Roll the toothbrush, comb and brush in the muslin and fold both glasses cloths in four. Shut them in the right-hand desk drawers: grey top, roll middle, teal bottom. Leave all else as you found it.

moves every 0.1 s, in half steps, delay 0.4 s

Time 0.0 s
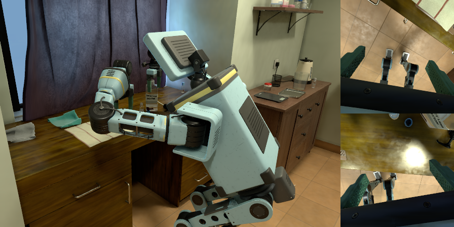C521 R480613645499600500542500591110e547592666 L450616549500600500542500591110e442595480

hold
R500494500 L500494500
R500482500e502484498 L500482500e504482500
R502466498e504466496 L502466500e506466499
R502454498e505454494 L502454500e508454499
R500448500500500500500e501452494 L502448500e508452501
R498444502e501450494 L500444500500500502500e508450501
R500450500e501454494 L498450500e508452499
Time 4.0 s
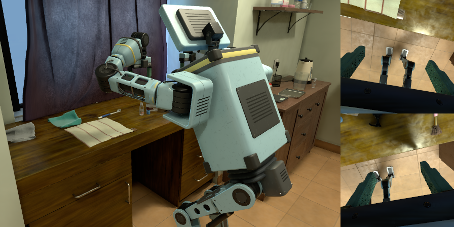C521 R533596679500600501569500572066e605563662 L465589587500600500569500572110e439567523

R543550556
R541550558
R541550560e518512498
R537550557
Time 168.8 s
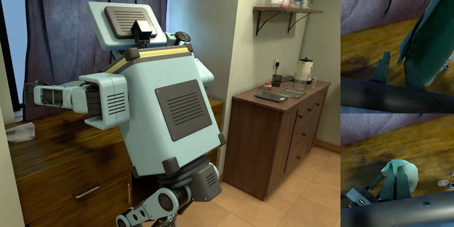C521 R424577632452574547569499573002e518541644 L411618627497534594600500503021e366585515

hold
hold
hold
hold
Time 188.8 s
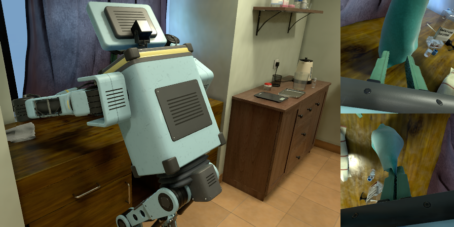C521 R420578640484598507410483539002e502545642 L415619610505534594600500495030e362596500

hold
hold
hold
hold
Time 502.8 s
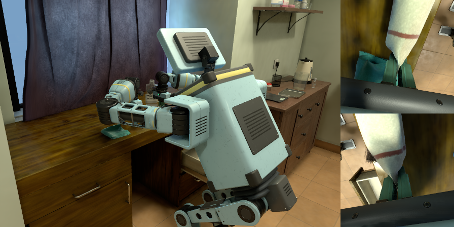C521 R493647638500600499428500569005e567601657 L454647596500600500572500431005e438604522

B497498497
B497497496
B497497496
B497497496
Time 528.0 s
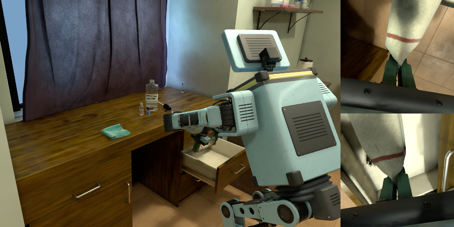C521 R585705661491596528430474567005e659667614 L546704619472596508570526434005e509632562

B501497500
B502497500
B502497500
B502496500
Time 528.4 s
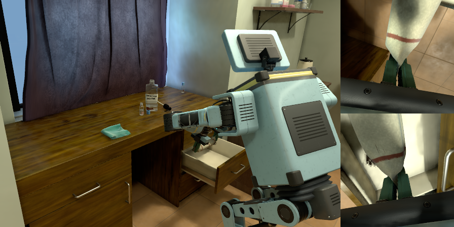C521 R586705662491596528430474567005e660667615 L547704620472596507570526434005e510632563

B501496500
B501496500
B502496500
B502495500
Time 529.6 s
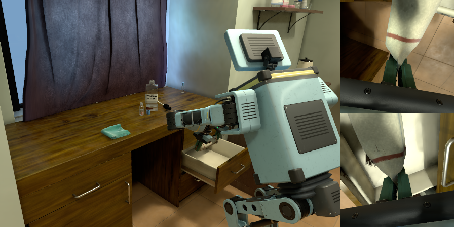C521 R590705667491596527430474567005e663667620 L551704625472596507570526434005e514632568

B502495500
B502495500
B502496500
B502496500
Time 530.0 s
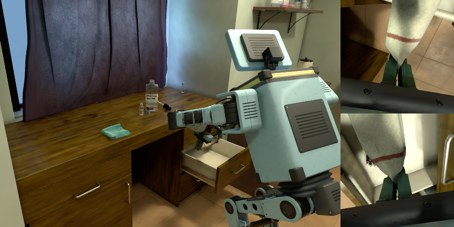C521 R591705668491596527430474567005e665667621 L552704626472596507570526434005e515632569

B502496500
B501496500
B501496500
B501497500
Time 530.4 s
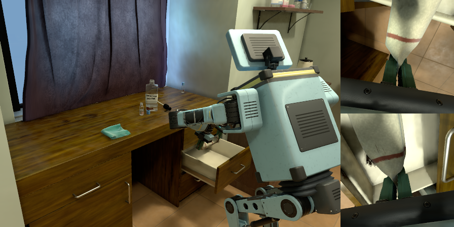C521 R593705670490596527430474567005e666667623 L554704628472596507570526434005e517632571

B502497500
hold
B501498500
B501498500
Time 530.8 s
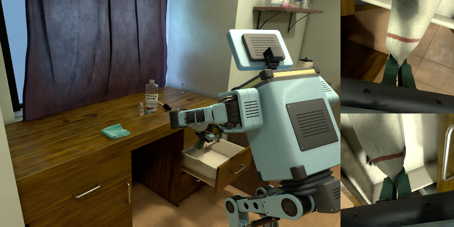C521 R594705671490596528430474567005e667667624 L555704629472596508570526434005e518632572

hold
B500499500
hold
hold
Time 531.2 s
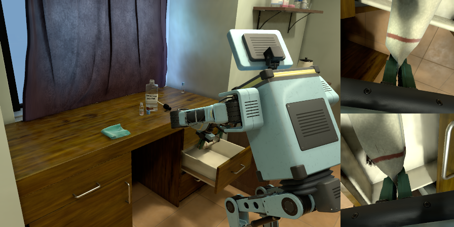C521 R594705672491596528430474567005e668667625 L555704630472596507570526434005e518632573

hold
B501499500
hold
B501498500
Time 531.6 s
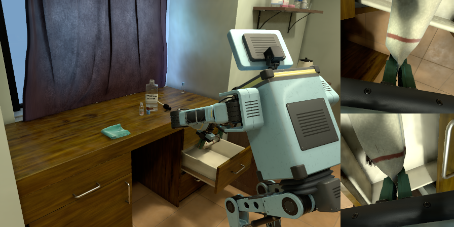C521 R595705672491596528430474567005e668667625 L556704630472596507570526434005e518632573

hold
B501498500
B501497500
B501497500
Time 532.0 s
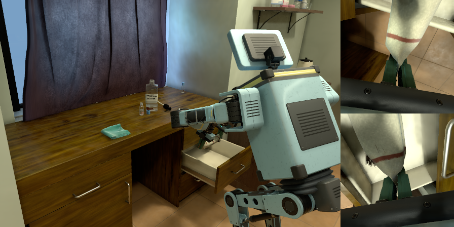C521 R595705673491596528430474567005e668667626 L556704631472596507570526434005e519632574

B501497500
B502497500
B502496500
B502496500
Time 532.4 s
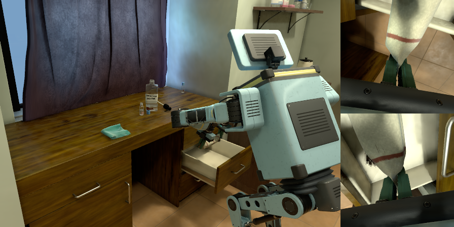C521 R596705674490596527430474567005e669667626 L557704632472596507570526434005e520632575

B502496500
B502495500
B502495500
B502495500
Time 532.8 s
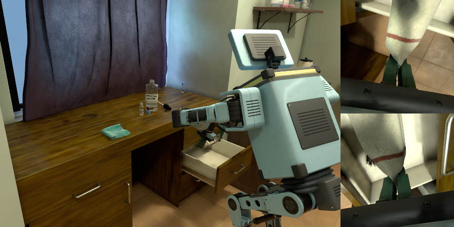C521 R597705675491596527430474567005e670667628 L558704633472596507570526434005e521632576

B502495500
B502495500
B502495500
B502495500
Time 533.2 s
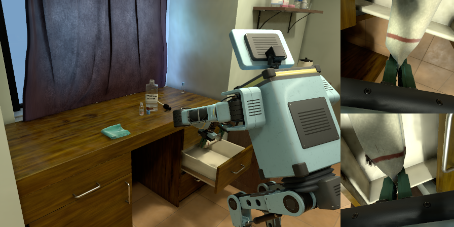C521 R598705677490596527430474567005e672667630 L559704635472596507570526434005e522632578

B502495500
B502495500
B502495500
B502495500
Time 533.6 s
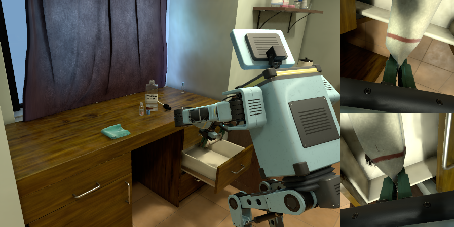C521 R600705679491596527430474567005e673667631 L561704636472596507570526434005e524632579

B502496500
B502496500
B502496500
B502496500
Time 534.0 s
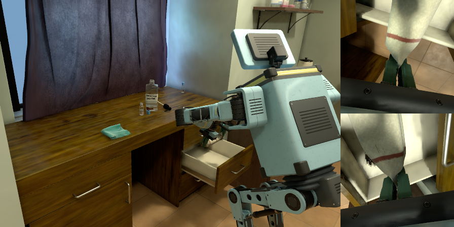C521 R601705680491596527430474567005e675667633 L562704638472596507570526434005e525632581

B502496500
B501496500
B501497500
B501497500
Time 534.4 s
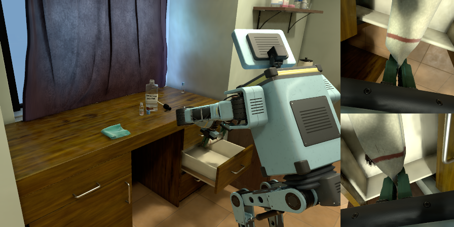C521 R602705682491596527430474567005e676667635 L563704640472596507570526434005e526632583

hold
B501498500
hold
B501498500
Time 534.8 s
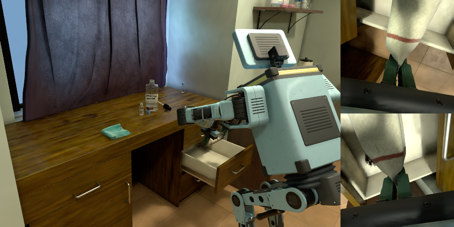C521 R603705683491596528430474567005e677667636 L564704641472596508570526434005e527632584

hold
hold
hold
hold
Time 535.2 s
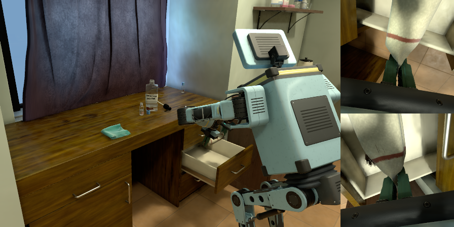C521 R604705684491596527430474567005e677667636 L565704641472596507570526434005e528632584

hold
B501499500
B501498500
B501498500
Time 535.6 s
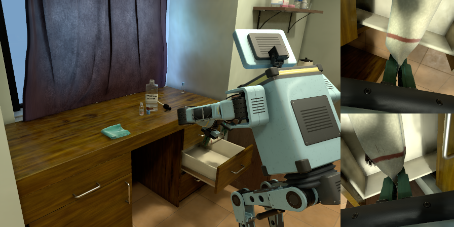C521 R604705684491596528430474567005e678667636 L565704641472596507570526434005e528632585

B501498500
B501497500
B501497500
B501497500
B502496500
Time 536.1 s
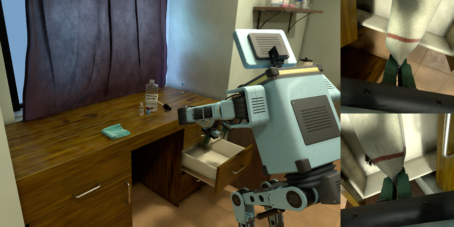C521 R605705685491596528430474567005e678667637 L566704642472596508570526434005e528632585

B502496500
B502496500
B502496500
B502495500
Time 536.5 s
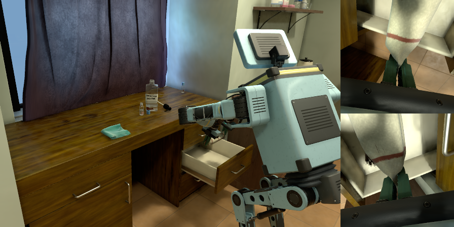C521 R606705686491596528430474567005e679667638 L567704644472596508570526434005e529632587

B502495500
B502495500
B502495500
B502495500
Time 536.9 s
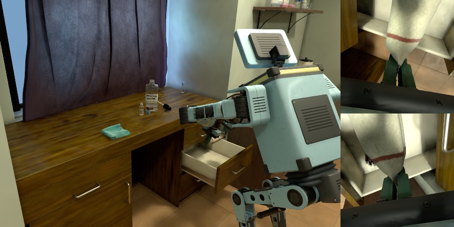C521 R607705687491596528430474567005e680667640 L568704645472596507570526434005e531632588

B502495500
B502495500
B502495500
B502495500
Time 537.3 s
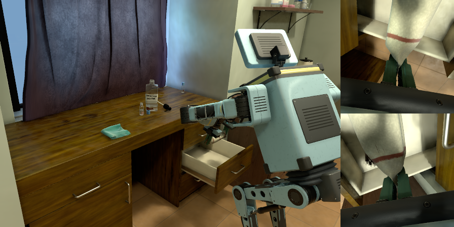C521 R608705689491596527430474567005e682667642 L569704647472596507570526434005e532632590

B502495500
B502496500
B502496500
B502496500
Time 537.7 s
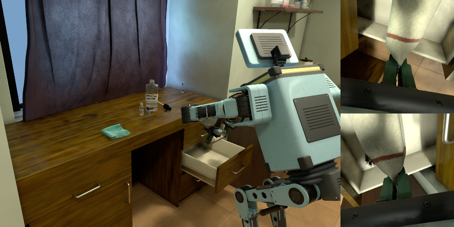C521 R610705691491596527430474567005e683667644 L571704649472596507570526434005e534632592

B502495500
B502496500
B502496500
B501497500
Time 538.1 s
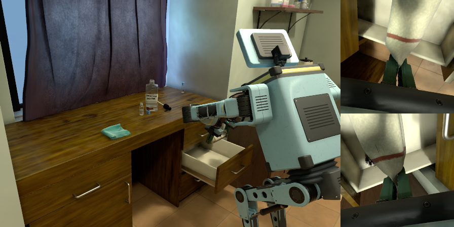C521 R611705692491596528430474567005e685667645 L572704650472596507570526434005e535632593

B501497500
B501497500
B501497500
B501498500
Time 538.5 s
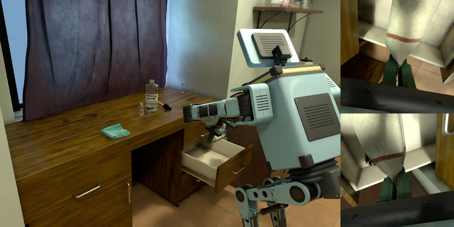C521 R612705694491596527430474567005e686667647 L573704652472596507570526434005e536632595

B501498500
hold
hold
hold
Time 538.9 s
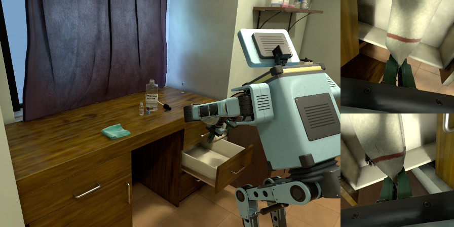C521 R613705695490596527430474567005e687667647 L574704652472596507570526434005e537632596

B500499500
hold
B501498500
B502497500
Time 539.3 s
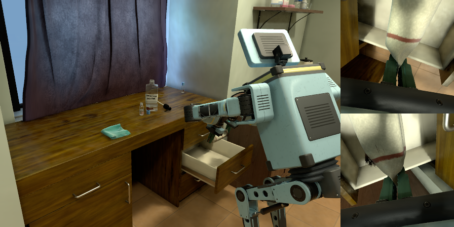C521 R613705695491596527430474567005e687667648 L574704653472596507570526434005e537632596

B502496500
B502496500
B502496500
B502496500
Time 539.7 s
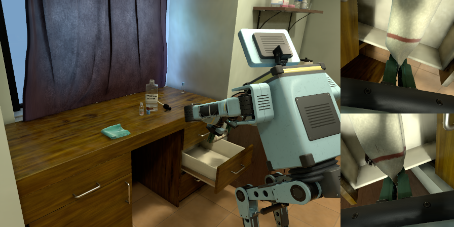C521 R614705696491596528430474567005e687667648 L575704653472596508570526434005e538632597

B501497500
hold
hold
hold
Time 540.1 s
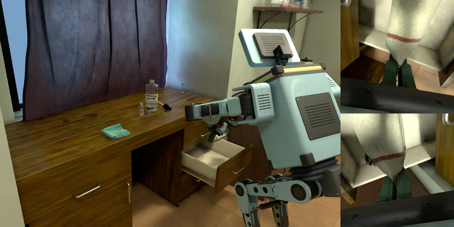C521 R615705697491596527430474567005e689667650 L576704655472596507570526434005e539632598

hold
hold
R500506500 L500506500e503522494
R500522498e503518506 L500522498e505556484
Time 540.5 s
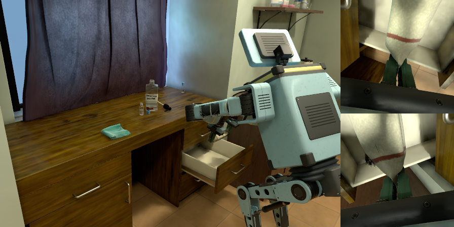C521 R615705697491596528430474567005e689667650 L576704655472596507570526434005e539632598

R500540498e507532511 L500540498e508584481
R500550500e507540513 L500550500500500500500e510592481
R502556500498500500500e505544510 L502554500e512592483
R500550500e503544508 L502550500e511582487
R500540500e503544508 L500540500e507570491
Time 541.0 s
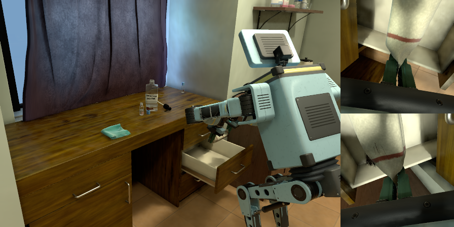C521 R615710697491596528430474567005e690671651 L577709655472596507570526434005e540642595

R498534500e503542510 L498536502e505568492
R500536500e503544512 L498538502e509574491
R500530502e503544514 L500532500e511576491
R500514502502500500500e503532516 Le511562493
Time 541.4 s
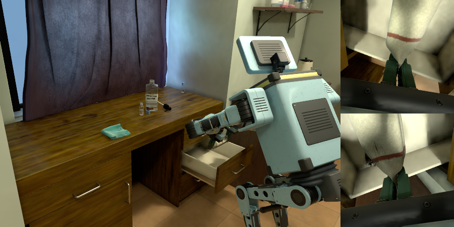C521 R616719697491596527430475567005e691680653 L577719655472596507570525434005e542660593

hold
L500498502
hold
hold
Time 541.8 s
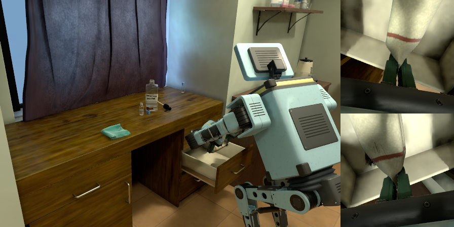C521 R616726697491596527430475567005e691689656 L576726655472596507570525434005e544675590

hold
R500502500 L500504500
R496516502498498500500 L498518502
R494532503496498498500 L496532504498500498500
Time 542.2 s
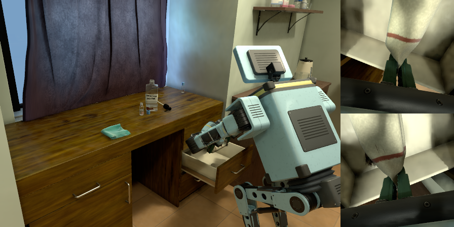C521 R615726697491596528430474567005e691689657 L576725655472596507570526434005e544675591

R491544507494500495500 L495544508497500494500
R491550509495500493500 L493550509495500493500
R489556509495500493500 L489556509495500493500
R489558509494500495500 L487560509495500493500
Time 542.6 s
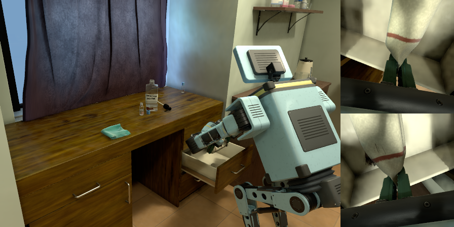C521 R615729698491596526429476566005e690689656 L576729656472596506570525433005e545676590

R491558509494500495500 L489558509495500493500
R491554509495500493500 L491554511495500493500
R493546509497500494500 L491548509497500494500
R493536507496500496500 L493538505496500496500
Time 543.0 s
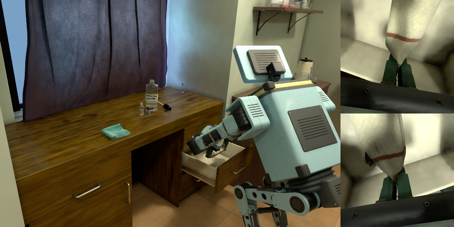C521 R613741700496598522429482568005e685687656 L574741658477597502572518433005e548678590

R497520506 L498522504
hold
hold
hold
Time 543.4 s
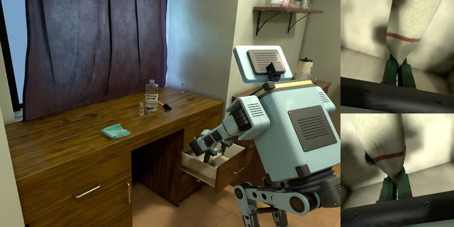C521 R611751701500598518428487568005e678684656 L572750659481598499572513432005e551680592

R500514500 L498512500498500498500
R500526500498500498500 L498524500
R500530500496498496500 L500528500498500496500
R500526500496498496500 L502528498496500496500
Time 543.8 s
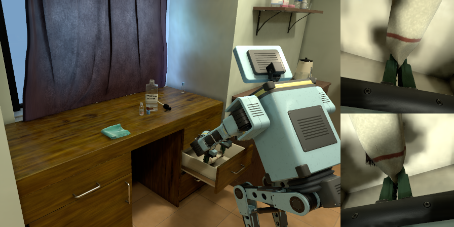C521 R611752702500598518428488568005e677684656 L572752660481598498572512432005e552680592

R504524496496500498500 L504526496
R509524491496500498500 L507524493496500498500
R511522489498500496500 L511524491
R511522489498500496500 L515522489498500496500
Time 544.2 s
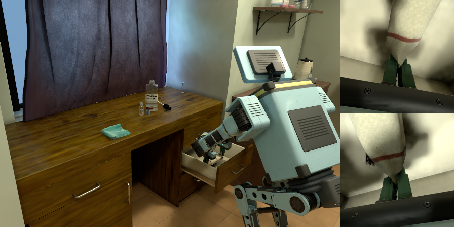C521 R611758702503599516427491568005e673682656 L572758660484599496572509432005e554682593

R513518487 L515518487498500498500
R513514487498500500500 L513514489
R513510489498500498500 L511510489498500498500
R509508491496500498500 L507508491
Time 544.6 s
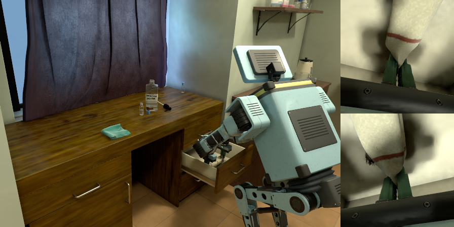C521 R613763700505599514427494568005e672682655 L574763658486599494572506431005e556683593

L504504496498500498500
L502502498
hold
hold
